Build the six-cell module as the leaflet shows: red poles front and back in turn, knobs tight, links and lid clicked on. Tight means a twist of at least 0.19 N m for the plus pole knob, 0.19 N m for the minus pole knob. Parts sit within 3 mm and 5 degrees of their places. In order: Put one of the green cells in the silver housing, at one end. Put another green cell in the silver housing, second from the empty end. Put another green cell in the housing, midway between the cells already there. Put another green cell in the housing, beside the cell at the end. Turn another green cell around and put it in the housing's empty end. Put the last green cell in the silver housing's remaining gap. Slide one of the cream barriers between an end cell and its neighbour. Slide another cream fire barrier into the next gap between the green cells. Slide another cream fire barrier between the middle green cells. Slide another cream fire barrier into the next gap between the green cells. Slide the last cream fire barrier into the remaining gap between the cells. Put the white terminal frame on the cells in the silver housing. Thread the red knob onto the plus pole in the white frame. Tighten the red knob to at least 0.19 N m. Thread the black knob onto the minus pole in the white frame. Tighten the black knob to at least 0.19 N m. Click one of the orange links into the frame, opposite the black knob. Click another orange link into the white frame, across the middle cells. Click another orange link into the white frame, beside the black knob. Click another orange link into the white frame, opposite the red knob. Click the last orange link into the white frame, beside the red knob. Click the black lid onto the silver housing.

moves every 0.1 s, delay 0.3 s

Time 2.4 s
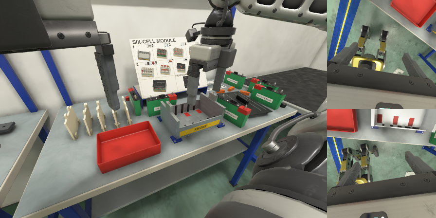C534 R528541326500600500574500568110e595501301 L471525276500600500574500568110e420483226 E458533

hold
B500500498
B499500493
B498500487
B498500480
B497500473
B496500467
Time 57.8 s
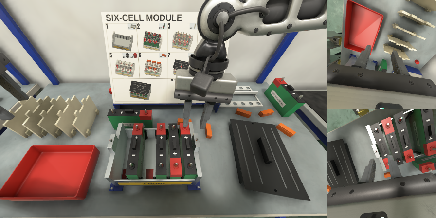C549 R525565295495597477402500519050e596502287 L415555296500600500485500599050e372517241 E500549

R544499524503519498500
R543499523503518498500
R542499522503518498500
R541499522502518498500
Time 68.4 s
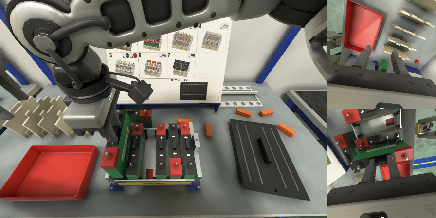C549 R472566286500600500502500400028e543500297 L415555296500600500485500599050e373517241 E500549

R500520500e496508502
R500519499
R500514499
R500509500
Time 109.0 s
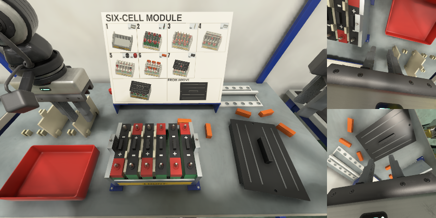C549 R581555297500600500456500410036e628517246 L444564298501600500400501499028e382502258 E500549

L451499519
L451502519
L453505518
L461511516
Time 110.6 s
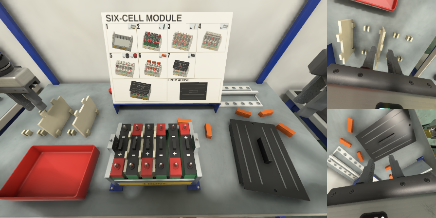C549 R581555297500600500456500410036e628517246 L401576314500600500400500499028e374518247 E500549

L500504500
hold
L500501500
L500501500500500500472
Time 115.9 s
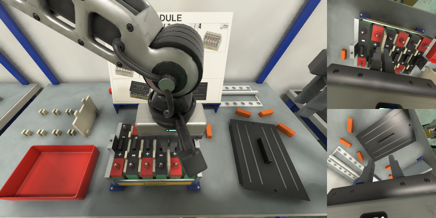C549 R581555297500600500456500410036e628517246 L504573279500600499400500499005e440485290 E500549

L500507500
L500504500
hold
hold
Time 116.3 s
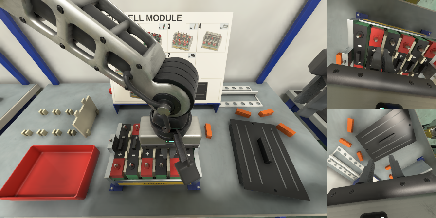C549 R581555297500600500456500410036e629517246 L504581279500600500400500499005e444488292 E500549

L500500500500500500513
hold
hold
hold
L500496500
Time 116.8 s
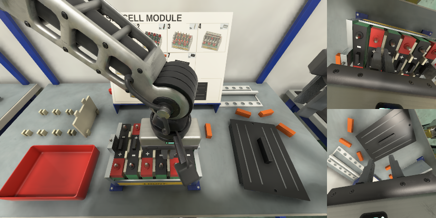C549 R581555297500600500456500410036e628517246 L504582279500600500400500499016e444488292 E500549

L500488500
L496479502
L490471505
L479471510
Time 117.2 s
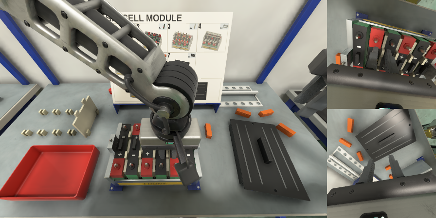C549 R581555297500600500456500410036e628517246 L504581279500600500400500499018e444488292 E500549

L465477516
L455485521500500500510
L451492523
L451496523500500501500e451509480
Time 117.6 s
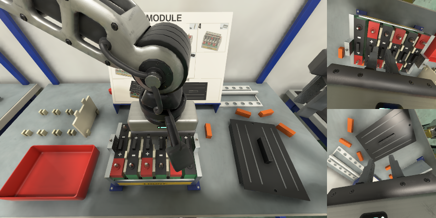C549 R581555297500600500456500410036e628517246 L497569283501600500400501499018e428484287 E500549

L451497523
L451497523
L450498523
L450498524
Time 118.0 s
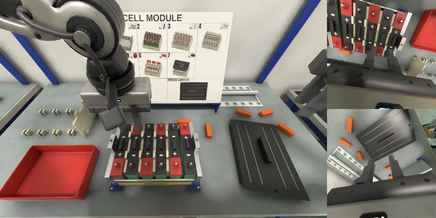C549 R581555297500600500456500410036e629517246 L478565291501600500400501499028e410487281 E500549

L450497524
L450499524e477515478
L451502524e481513480
L456507522
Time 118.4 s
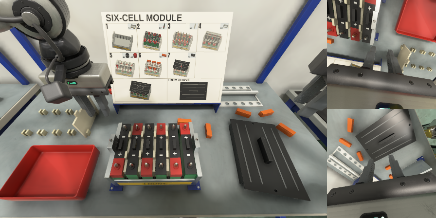C549 R581555297500600500456500410036e629517246 L454564302501600500400501499028e389498267 E500549

L464514518e488520492
L475519512e491519496
L487518506
L495513503
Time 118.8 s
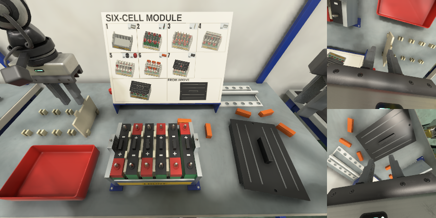C549 R581555297500600500456500410036e629517246 L436565311501600500400501499028e383503261 E500549

hold
hold
hold
L501509500
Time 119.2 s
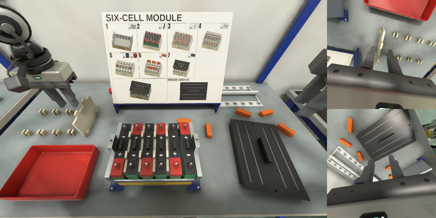C549 R581555297500600500456500410036e629517246 L428572314500600500400500499028e381508261 E500549

L501518500
L500521501
L500518500
L500512500e499509502
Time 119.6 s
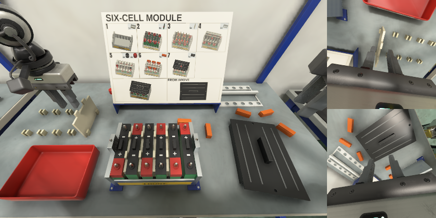C549 R581555297500600500456500410036e628517246 L428574314500600500400500499028e381509261 E500549

L501507500e498510501
L500505500e499504500
Le500501500
hold
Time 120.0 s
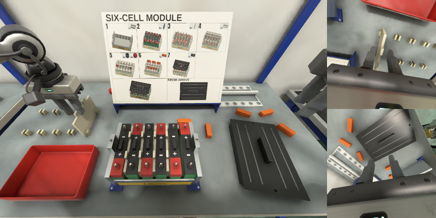C549 R581555297500600500456500410036e628516246 L429582314500600500400500499028e380513262 E500549

L500500500
L500501500500500500472
hold
L500500500
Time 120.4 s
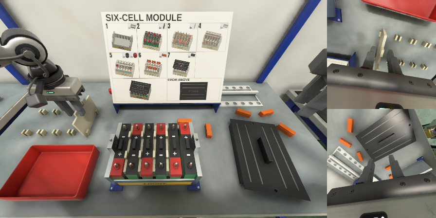C549 R581555297500600500456500410036e628517246 L429583314500600500400500499028e380513262 E500549

hold
L499498500
L499492500
L500484500
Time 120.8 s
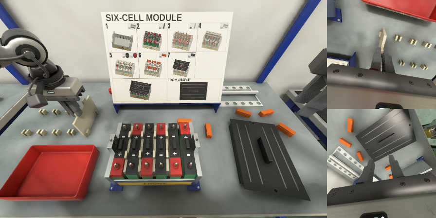C549 R581555297500600500456500410036e628517246 L429583314500600500400500499005e380513262 E500549

L501477500
L503473499
L512468495
L522465490
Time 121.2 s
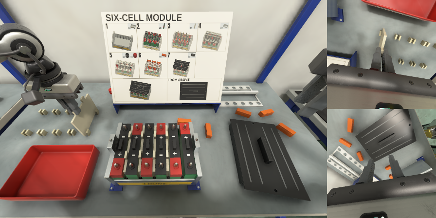C549 R581555297500600500456500410036e628517246 L429578314500600500400500499005e380512262 E500549

L532465487e511478508
L538468484
L541471482
L543474482
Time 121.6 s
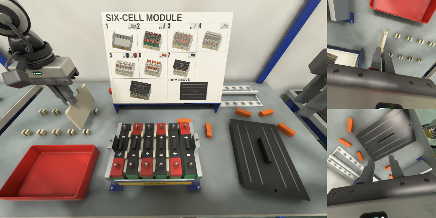C549 R581555297500600500456500410036e629517246 L436564311500600500400500499005e383505263 E500549

L545477482
L546479481e528474515
L547481480e532473514
L548485480e535476514
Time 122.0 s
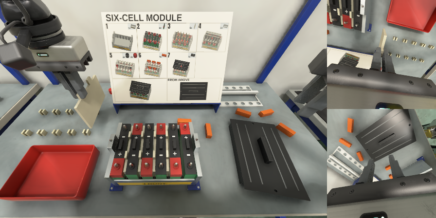C549 R581555297500600500456500410036e629517246 L454551304499600500400499499005e393495270 E500549

L549489480e538478514
L549492480
L550497479
L550501479
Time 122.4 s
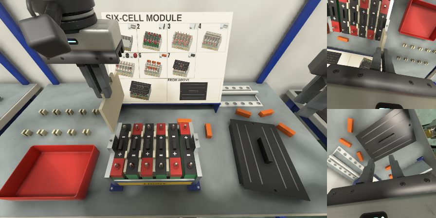C549 R581555297500600500456500410036e628516246 L475544295499600500400499499005e408484277 E500549

L549505480
L547510481
L538516485
L528521489
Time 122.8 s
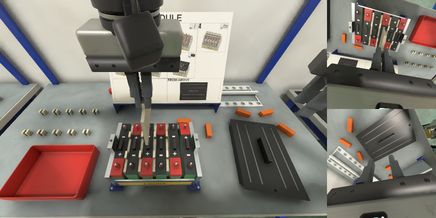C549 R581555297500600500456500410036e628517246 L494543287499600500400499499005e423478281 E500549

L516520495
L506515498
L501508499
hold
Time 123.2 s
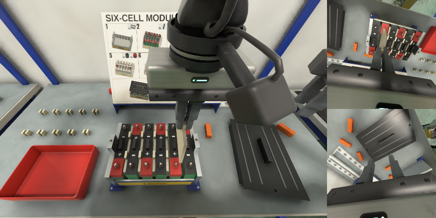C549 R581555297500600500456500410036e628517246 L511549280499600500400499499005e442477284 E500549

hold
hold
L500504501e501498498
L499509502
L499512501
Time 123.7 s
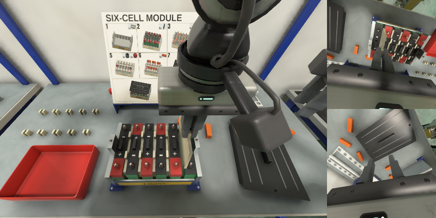C549 R581555297500600500456500410036e628517246 L513554279500600500400500499005e444478285 E500549

L500513500
L500513500
L500513500
L500517500
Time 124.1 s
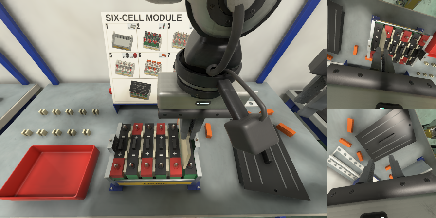C549 R581555297500600500456500410036e628517246 L513557279500600500400500499005e445478285 E500549

L500521500
L500525500
L500526500
L500525500
